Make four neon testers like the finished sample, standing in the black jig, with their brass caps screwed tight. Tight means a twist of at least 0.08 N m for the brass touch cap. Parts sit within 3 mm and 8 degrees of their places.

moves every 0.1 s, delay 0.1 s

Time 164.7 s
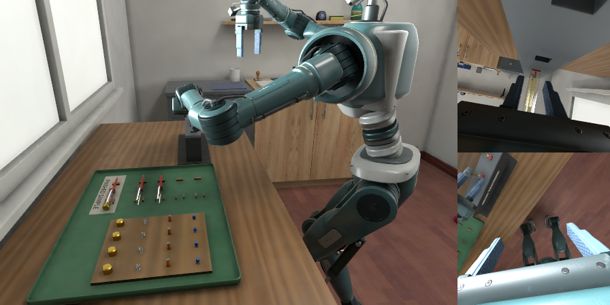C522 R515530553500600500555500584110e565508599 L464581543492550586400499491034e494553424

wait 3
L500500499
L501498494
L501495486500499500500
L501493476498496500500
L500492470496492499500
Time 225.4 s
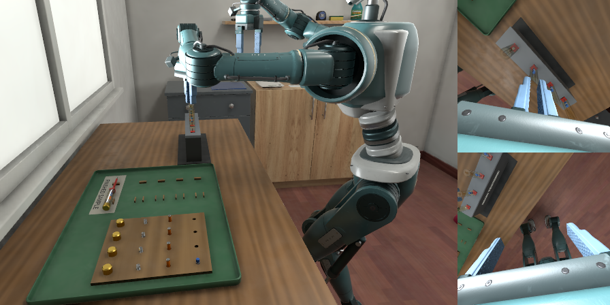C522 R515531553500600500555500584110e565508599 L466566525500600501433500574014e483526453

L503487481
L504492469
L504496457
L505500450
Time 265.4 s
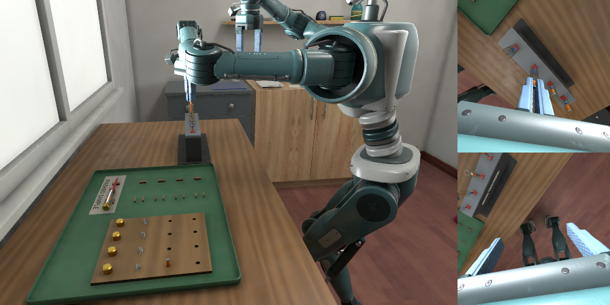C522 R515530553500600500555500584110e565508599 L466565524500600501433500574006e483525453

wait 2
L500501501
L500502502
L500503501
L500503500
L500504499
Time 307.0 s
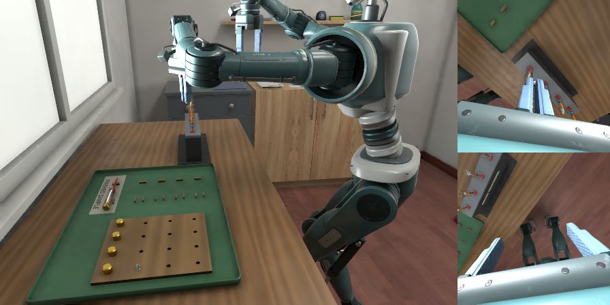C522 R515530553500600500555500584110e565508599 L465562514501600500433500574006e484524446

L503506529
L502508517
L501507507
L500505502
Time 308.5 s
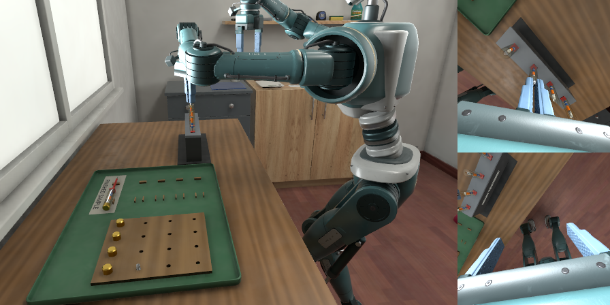C522 R515530553500600500555500584110e565508599 L466567525500600501433500574006e483526453

hold
hold
L500500500
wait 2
L500500500500500500514
L500500500500500500508
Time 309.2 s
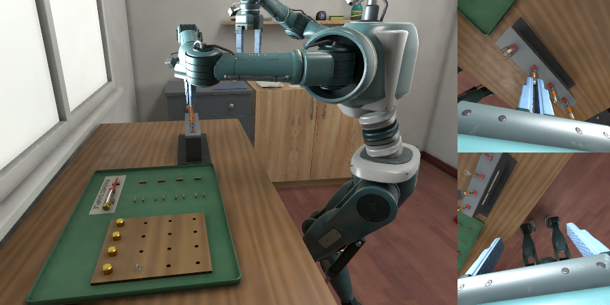C522 R515530553500600500555500584110e565508599 L466568525500600501433500574006e483526453

hold
hold
L500496500
L500490499
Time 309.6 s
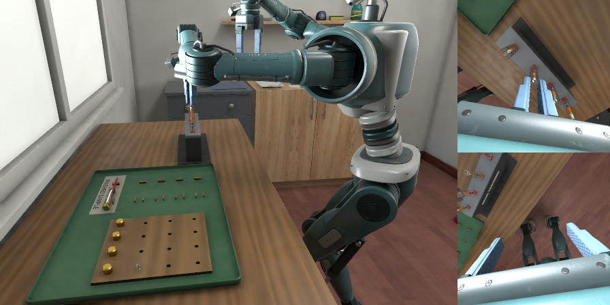C522 R515530553500600500555500584110e565508599 L466568525500600501433500574014e483526453

L500487492500500500506
L498488480
L497491466e503494467
L496495455
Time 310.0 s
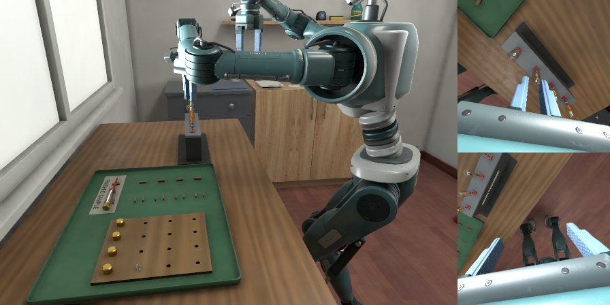C522 R515531553500600500555500584110e565508599 L466562519500600501433500574020e484524445

L495499449
L495500447
L496503446
L497507447
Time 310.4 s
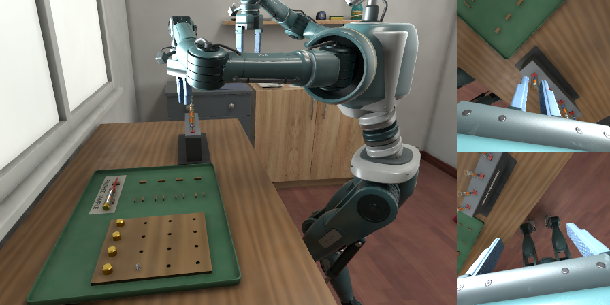C522 R515530553500600500555500584110e565508599 L464562496500600501433499574020e489525425

L497511447
L497514447
L497516448
L496516449
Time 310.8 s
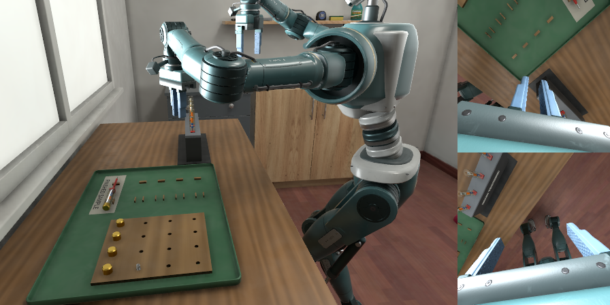C522 R515530553500600500555500584110e565508599 L463567473500600501433499574020e500527406

L496516449
L498516449
L498515449
L497514449
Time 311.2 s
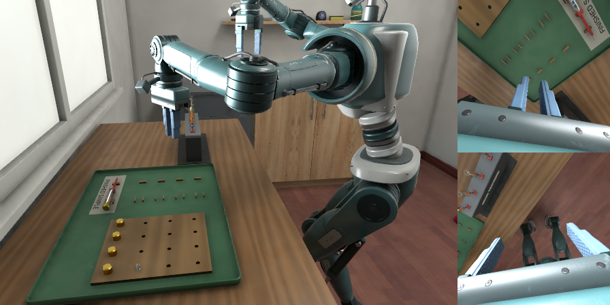C522 R515530553500600500555500584110e565508599 L462574450500600501433500574020e513527393

L496514448
L497514449
L497515450
L496516449
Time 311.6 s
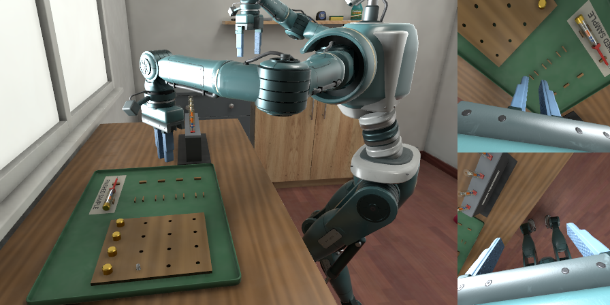C522 R515530553500600500555500584110e565508599 L461581427500600501433500574020e524525386

L496517449
L496516450e513499493
L496515450e511501495
L496515450e506500497
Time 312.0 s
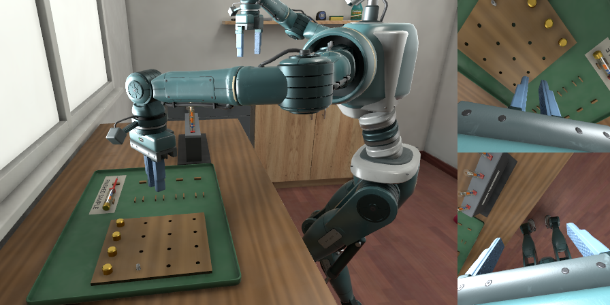C522 R515530553500600500555500584110e565508599 L459588405501600501433500574020e531525383

L497516449e504500498
L496515450e500501500
L496515454
L497513463
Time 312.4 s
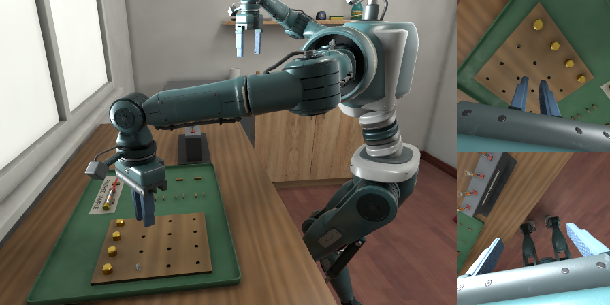C522 R515531553500600500555500584110e565508599 L457595383501600501433500574020e530525383

L498513473
L499514485
L499513494
L500508498
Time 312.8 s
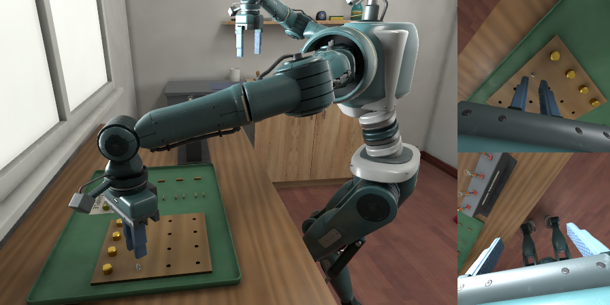C522 R515530553500600500555500584110e565508599 L457601373501600501433500574020e528526384

L500504499
hold
hold
hold
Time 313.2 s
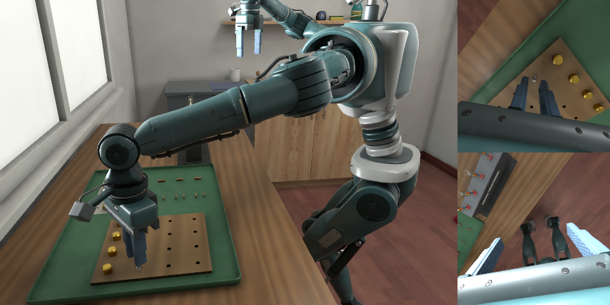C522 R515530553500600500555500584110e565508599 L457602372500600501433500574020e528526384

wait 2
L500505501
L500510501
L500511501
L500510500
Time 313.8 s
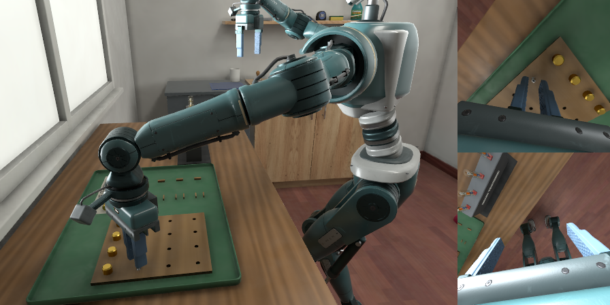C522 R515530553500600500555500584110e565508599 L457605372500600501433500574020e527526385

L500506500
L500503500
hold
L500501500
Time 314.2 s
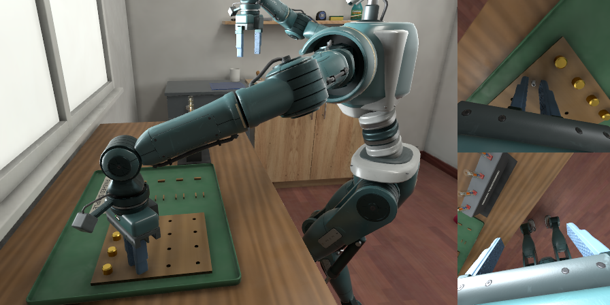C522 R515530553500600500555500584110e565508599 L457608373500600501433500574020e526526385

L500500500500500500480
L500500500
hold
hold
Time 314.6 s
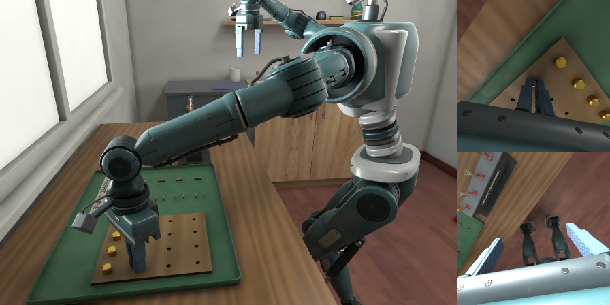C522 R515530553500600500555500584110e565508599 L457608373500600501433500574006e526526385

L500499500
L500493500
L500485501
L501478507
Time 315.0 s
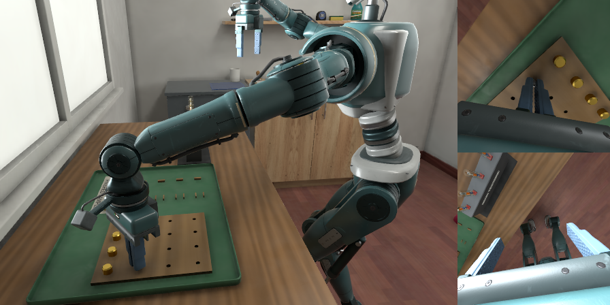C522 R515531553500600500555500584110e565508599 L457604373500600501433500574006e527526385

L501474515
L502477529
L503483541e509501496
L504485548
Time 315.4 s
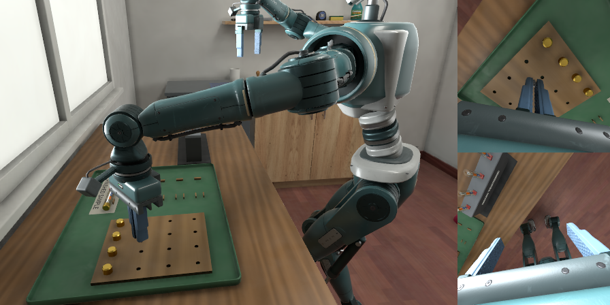C522 R515531553500600500555500584110e565508599 L458595385500600500433500574006e531525383

L505485550
L505485550
L504484549
L504484549
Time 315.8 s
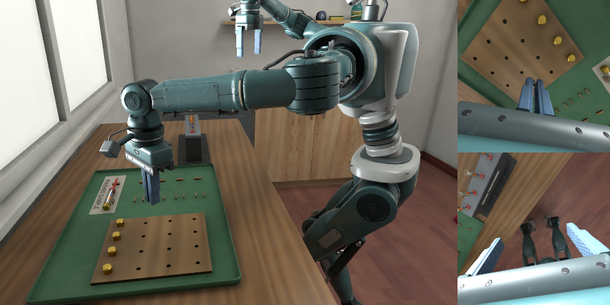C522 R515530553500600500555500584110e565508599 L459588407500600500433500574006e530524383

L505484550
L505484551
L505484550
L505484550
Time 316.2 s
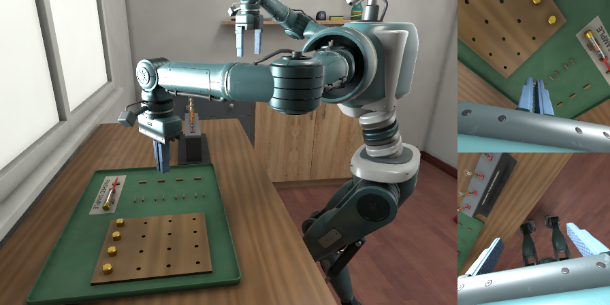C522 R515530553500600500555500584110e565508599 L461580429500600500433500574006e523525387

L505484549
L505484550
L505485550
L506485550
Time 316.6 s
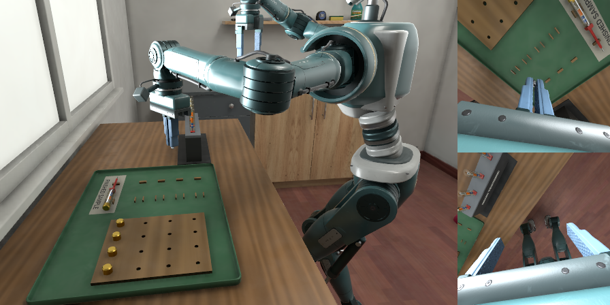C522 R515530553500600500555500584110e565508599 L464573451500600500433500574006e512527394

Re500500500 L506484549e472499527
L504483550
L502483549
L503487550
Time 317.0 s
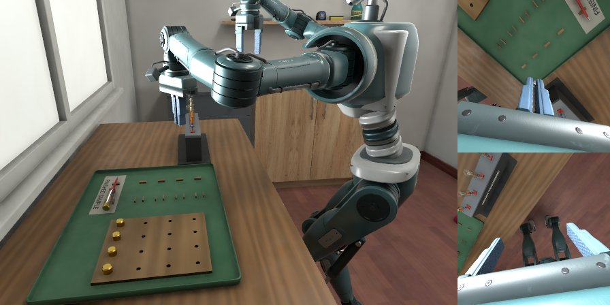C522 R515530553500600500555500584110e565508599 L465566473500600500433500574006e499527408

L505491552
L505493553
L505494552
L504497546e486495538
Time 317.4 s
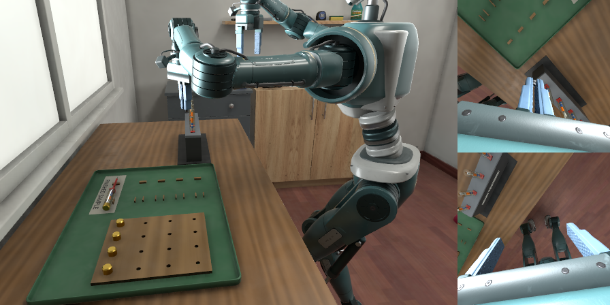C522 R515530553500600500555500584110e565508599 L467562496501600500433500574006e488526427

L504501538
L503505526
L501509515
L500508506
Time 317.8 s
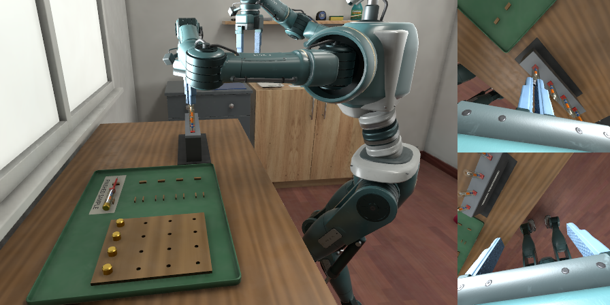C522 R515530553500600500555500584110e565508599 L468564508500600500433500574006e485525437

L500505502
hold
L500501500
hold
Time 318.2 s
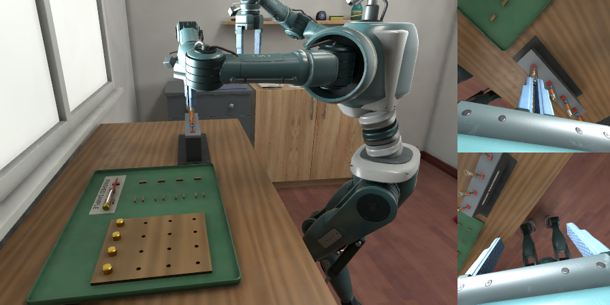C522 R515530553500600500555500584110e565508599 L468566509500600501433500574006e485526437

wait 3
L500501500
L500502499
L500504498
L500505499
L500505500
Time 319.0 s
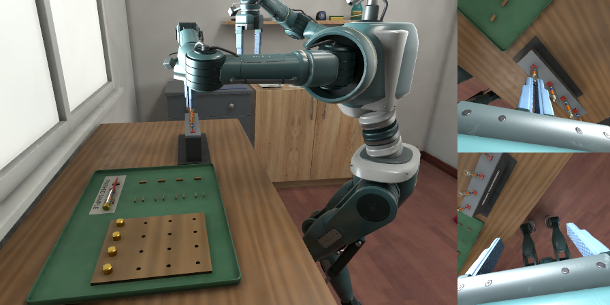C522 R515530553500600500555500584110e565508599 L468567508500600501433500574006e485527437

L499503501
hold
L500500500
hold
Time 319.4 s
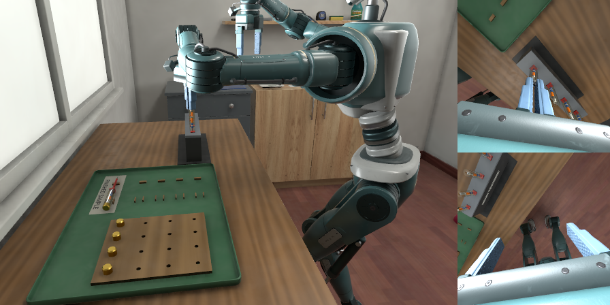C522 R515530553500600500555500584110e565508599 L468568509500600501433500574006e485527437

hold
L500500500500500500514
L500500500500500500508
hold
hold
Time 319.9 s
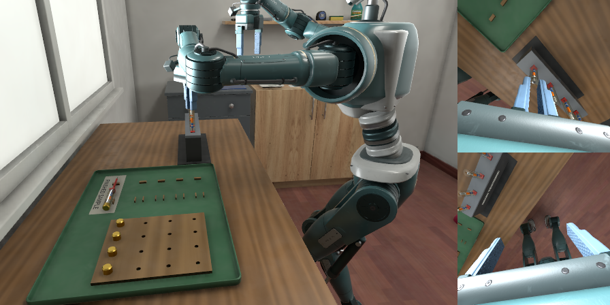C522 R515530553500600500555500584110e565508599 L468568509500600501433500574014e485527437

hold
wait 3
L500499500
L499492499
L498486496500499500518
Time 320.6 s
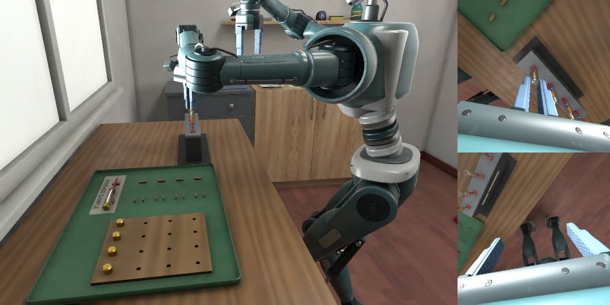C522 R515531553500600500555500584110e565508599 L468567508500600501433500574014e485526437

L496485487500494500500
L493489475500487500500
L489495464500480500500
L486501455500474500500
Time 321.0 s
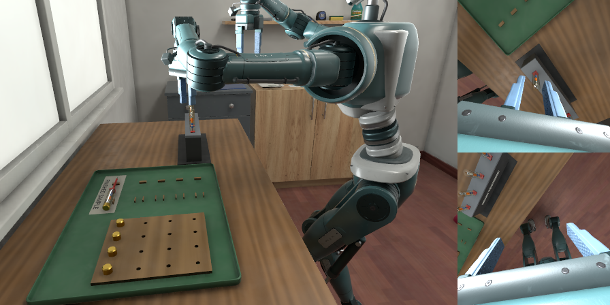C522 R515530553500600500555500584110e565508599 L465562498500600501421500561032e488525429

L485508449500472500500
L485512448500472500500
L485515449500471500500
L486518451500472500500
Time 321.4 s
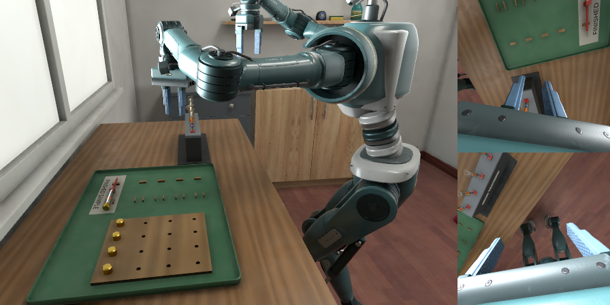C522 R515530553500600500555500584110e565508599 L458567476500600501402499521032e496527412

L486521452499472500500
L485522453499472500500
L485522453500473500500
L486523452500473500500
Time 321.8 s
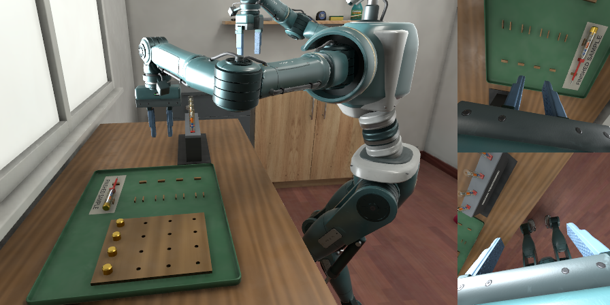C522 R515531553500600500555500584110e565508599 L452576455500600501402500479032e504528401

L485523451500472500500
L483522451500472500500
L484521451499472500500
L485521451499472501500
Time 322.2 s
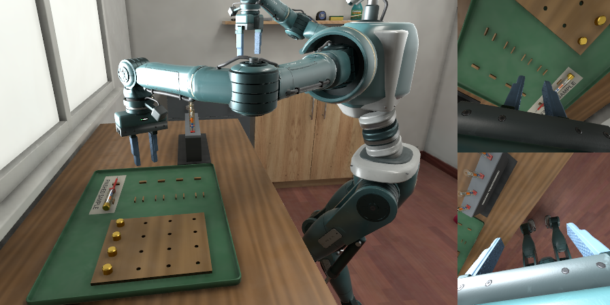C522 R515530553500600500555500584110e565508599 L445586433500600500420500440032e510529396

L485522452500473501500
L485521453500473500500
L487518461500477500500
L490516469499481501500
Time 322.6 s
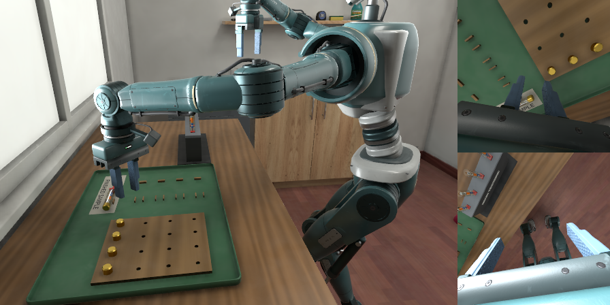C522 R515530553500600500555500584110e565508599 L439595413500600501450500413032e511529395

L494515481499489501500
L497515490500495500500
L498511496
L499506499
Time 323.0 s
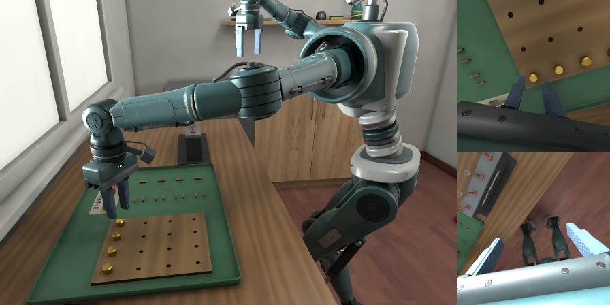C522 R515531553500600500555500584110e565508599 L437601407500600500460500408032e510531396

hold
hold
hold
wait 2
L500505501
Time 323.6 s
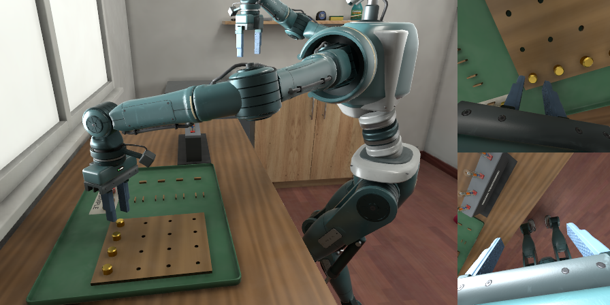C522 R515530553500600500555500584110e565508599 L437602407500600500460500408032e510531396

L500511502
L500513502
L500511501
L500508500
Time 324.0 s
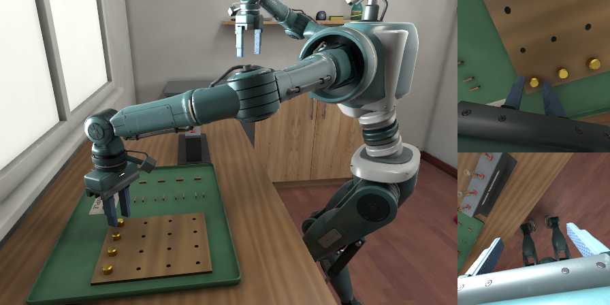C522 R515530553500600500555500584110e565508599 L437607408500600500460500408032e509532397

L500504499
hold
hold
L500500500500500501479
hold
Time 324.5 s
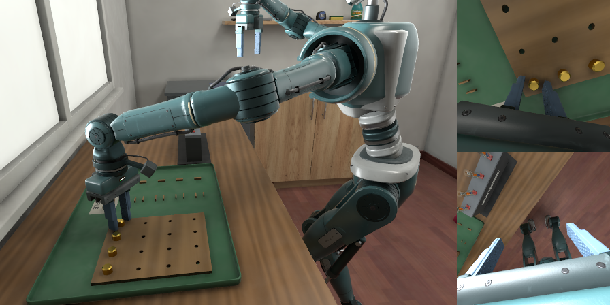C522 R515530553500600500555500584110e565508599 L437608408499600500460500408031e509532397

hold
hold
hold
L500500500500500499492
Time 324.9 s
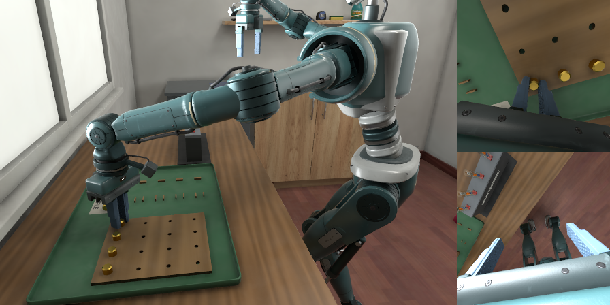C522 R515530553500600500555500584110e565508599 L437608408499600500460500408017e509532397

hold
hold
L500493500
L499485501500499501500
